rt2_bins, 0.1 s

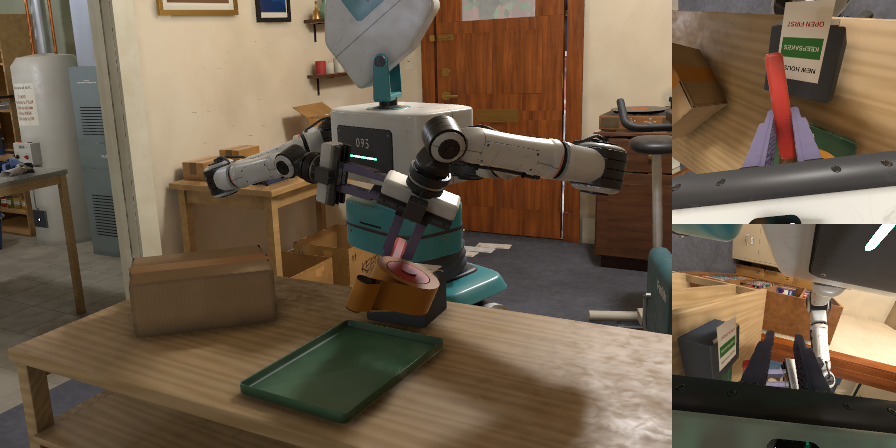R 216 171 215, -30 94 -17, -10 15 98, 30. L 356 349 123, 10 -44 -89, -65 65 -39, 22. Base. Camera 1144 1340 517, -55 -80 -24, -82 57 -6

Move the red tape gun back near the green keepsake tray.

0 125 138 113 127 132 132 196 114 148 120 136 134 123 254 128 128 128
